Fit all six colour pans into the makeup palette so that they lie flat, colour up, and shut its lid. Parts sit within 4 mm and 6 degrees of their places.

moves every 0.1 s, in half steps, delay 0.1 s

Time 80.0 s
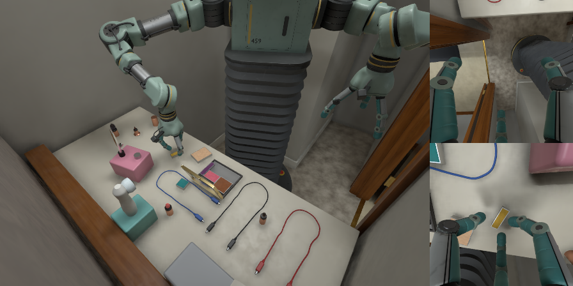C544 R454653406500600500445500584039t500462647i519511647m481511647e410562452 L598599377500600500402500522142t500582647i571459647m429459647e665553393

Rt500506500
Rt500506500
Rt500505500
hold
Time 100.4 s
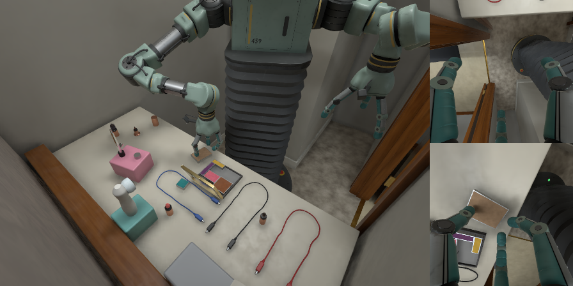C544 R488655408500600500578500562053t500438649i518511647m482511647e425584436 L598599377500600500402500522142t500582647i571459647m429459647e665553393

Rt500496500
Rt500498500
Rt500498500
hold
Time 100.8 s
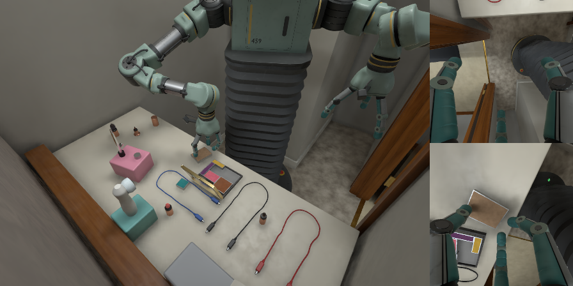C544 R488655408500600500578500562055t500435649i518511647m482511647e425584436 L598599377500600500402500522142t500582647i571459647m429459647e665553393

hold
Rt500498500
Rt500498500
Rt500498500
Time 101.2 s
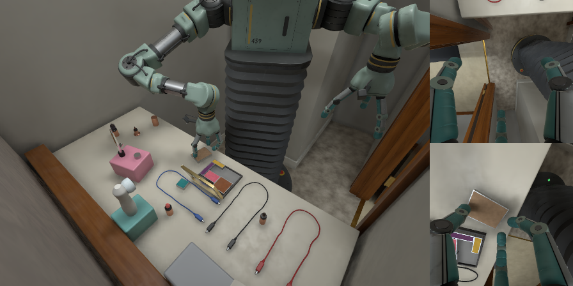C544 R488655408500600500578500562057t500431649i518511647m482511647e425584436 L598599377500600500402500522142t500582647i571459647m429459647e665553393

Rt500498500
Rt500498500
Rt500498500
Rt500497500
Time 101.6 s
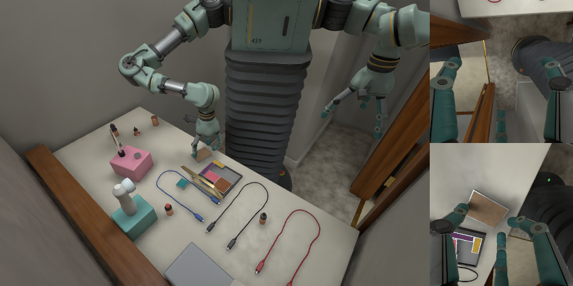C544 R488655408500600500578500562059t500429648i518511647m482511647e425584436 L598599377500600500402500522142t500582647i571459647m429459647e665553393

hold
R499500503t500492499
R499502503t500492498
R498504501t500492498
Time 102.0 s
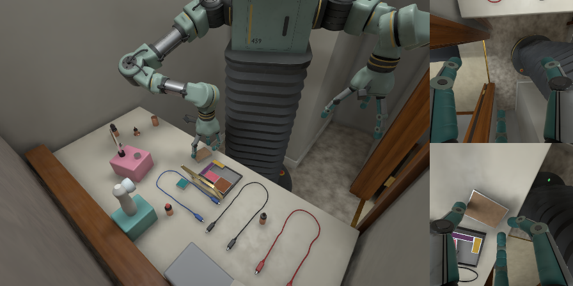C544 R488655408500600500578500562064t500422648i518511647m482511647e425584436 L598599377500600500402500522142t500582647i571459647m429459647e665553393

R498504501t500492497
R500504500500502500500t500493498
hold
hold
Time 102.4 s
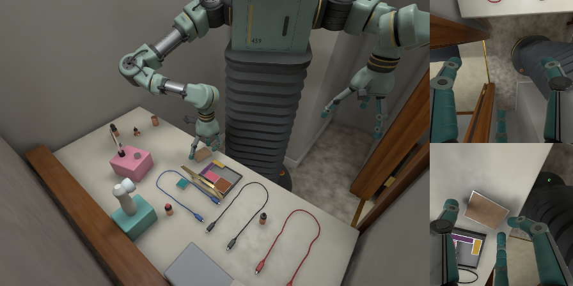C544 R488656408500600500578500562070t500412645i518511647m482511647e425584436 L598599377500600500402500522142t500582647i571459647m429459647e665553393

hold
R499502503t500497499
R499506503t500498499
R501510502
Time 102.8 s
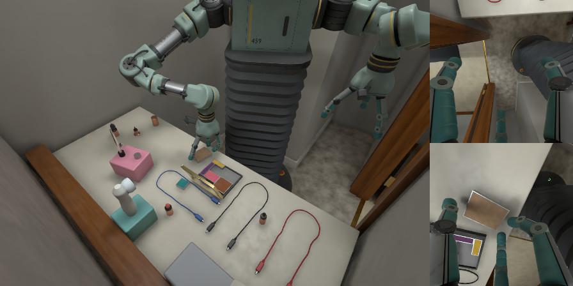C544 R488656408500600500579500562072t500410644i518511647m482511647e425584436 L598599377500600500402500522142t500582647i571459647m429459647e665553393

R501512502t500499500
R501514502
R499514503
Rt500499500
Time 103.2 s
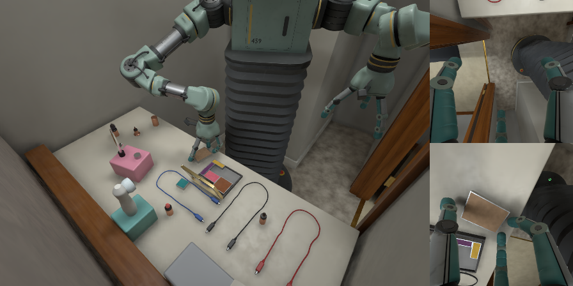C544 R488659408500600500579500562073t500409643i518511647m482511647e426586437 L598599377500600500402500522142t500582647i571459647m429459647e665553393

R499504503
hold
hold
hold
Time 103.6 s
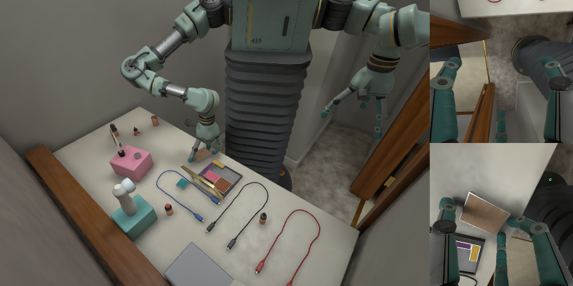C544 R488660408500600500579500562073t500408643i518511647m482511647e426586437 L598599377500600500402500522142t500582647i571459647m429459647e665553393

Rt500505502
hold
hold
Rt500508502
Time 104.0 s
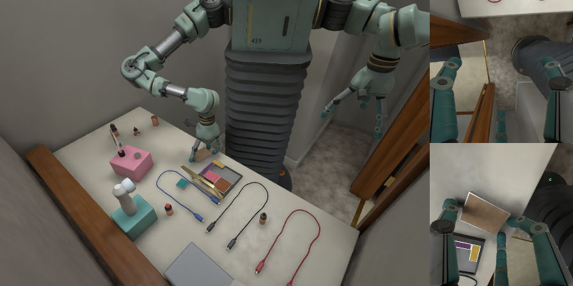C544 R488660408500600500579500562070t500412645i518511647m482511647e426586437 L598599377500600500402500522142t500582647i571459647m429459647e665553393

hold
hold
hold
hold
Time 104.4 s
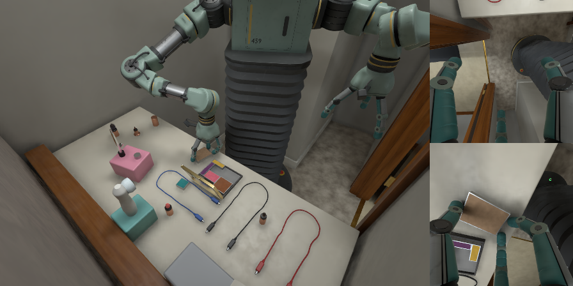C544 R488660408500600500579500562065t500420647i518511647m482511647e426586437 L598599377500600500402500522142t500582647i571459647m429459647e665553393

hold
hold
hold
hold
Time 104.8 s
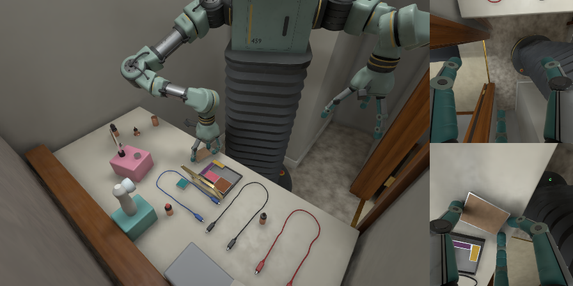C544 R488660408500600500579500562065t500420647i518511647m482511647e426586437 L598599377500600500402500522142t500582647i571459647m429459647e665553393

Rt500497499
hold
hold
Rt500500499
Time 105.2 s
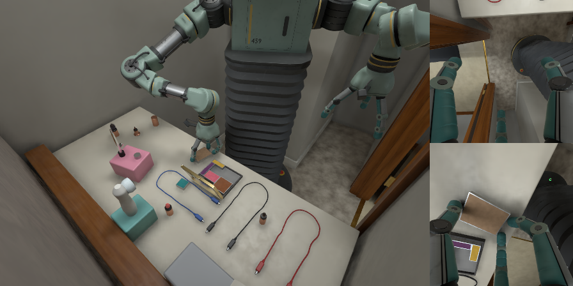C544 R488660408500600500579500562067t500417646i518511647m482511647e426586437 L598599377500600500402500522142t500582647i571459647m429459647e665553393

hold
Rt500501500
Rt500503501
Rt500504501
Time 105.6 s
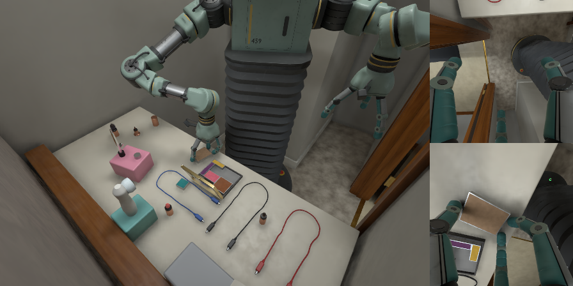C544 R488660408500600500579500562066t500418645i518511647m482511647e426586437 L598599377500600500402500522142t500582647i571459647m429459647e665553393

hold
Rt500502500
Rt500503501
hold
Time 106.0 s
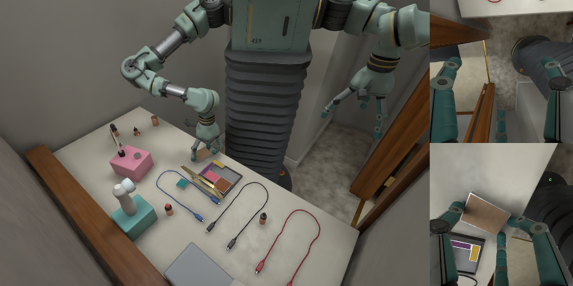C544 R488660408500600500579500562064t500422646i518511647m482511647e426586437 L598599377500600500402500522142t500582647i571459647m429459647e665553393

Rt500503501
Rt500501500
Rt500500499
hold
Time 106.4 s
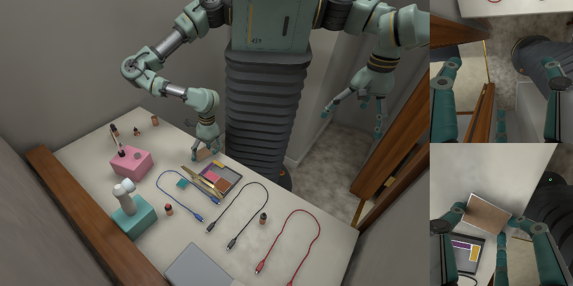C544 R488660408500600500579500562062t500424647i518511647m482511647e426586437 L598599377500600500402500522142t500582647i571459647m429459647e665553393

hold
R501496502t500503501
R501492502t500504501
R501486502t500505501
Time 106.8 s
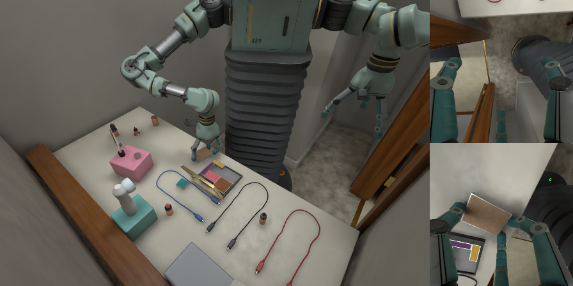C544 R488660408500600500579500562062t500425646i518511647m482511647e426586437 L598599377500600500402500522142t500582647i571459647m429459647e665553393

R501482502i500499500
R500478500t500505501i501498500m499498500
R500478500t500505501i502498499m499497499
R500480500t500506501
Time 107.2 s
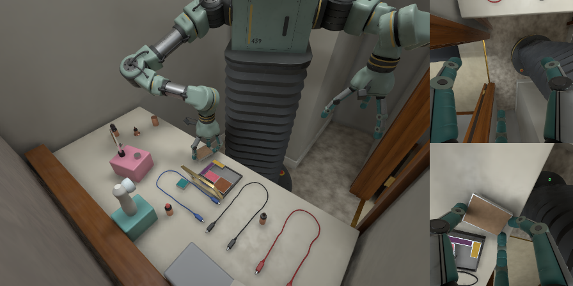C544 R488657408500600500579500562061t500427647i518512647m482512647e426585437 L598599377500600500402500522142t500582647i571459647m429459647e665553393

R501484502
Rt500506501i501497500
hold
R499496503
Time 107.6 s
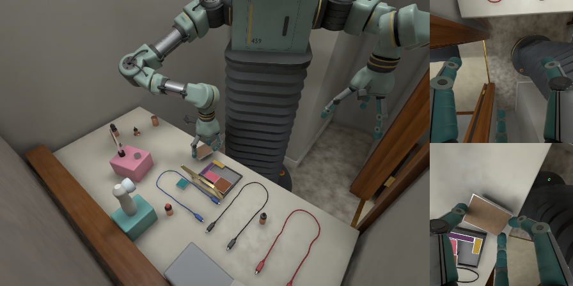C544 R488655408500600500579500562061t500428647i519512647m482512646e425584436 L598599377500600500402500522142t500582647i571459647m429459647e665553393

hold
hold
R500492500500502500500
R502488499500508500500
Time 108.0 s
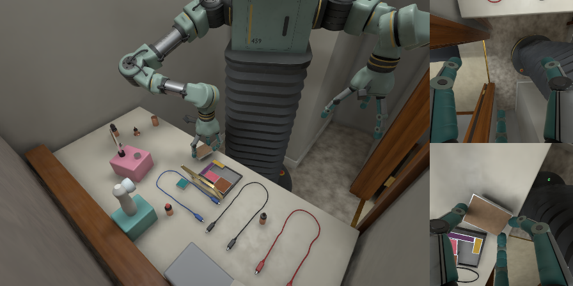C544 R488655408500600500579500562061t500428647i519512647m481512646e425584436 L598599377500600500402500522142t500582647i571459647m429459647e665553393

R506482494500516500500
R511482490500522500500
R516484484500530500500
R518490479500536500500e517506477
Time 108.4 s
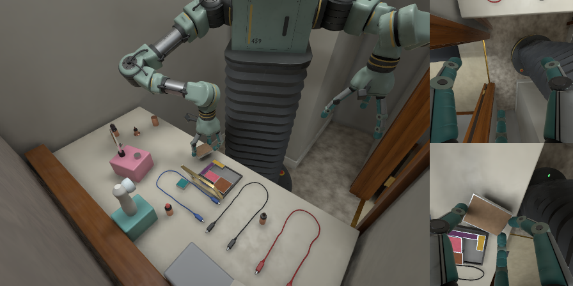C544 R489653406500600500584500555061t500428647i519512647m481512646e426584435 L598599377500600500402500522142t500582647i571459647m429459647e665553393

R522494471500540500500
R524494466500542500500
R527496461498542501500
R530496458498542501500
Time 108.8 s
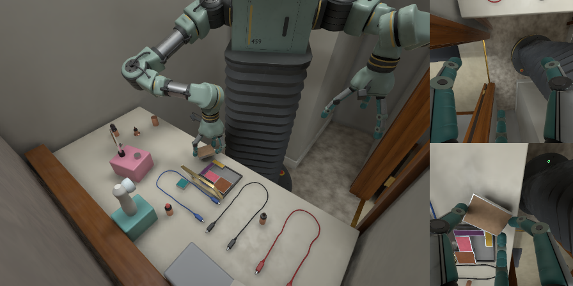C544 R492652402500600501593500536061t500428647i519512647m481512646e429585432 L598599377500600500402500522142t500582647i571459647m429459647e665554393

R532498457498542501500
R533498456500542500500
R533498456500542500500e539508465
R531496455500542500500e537496461
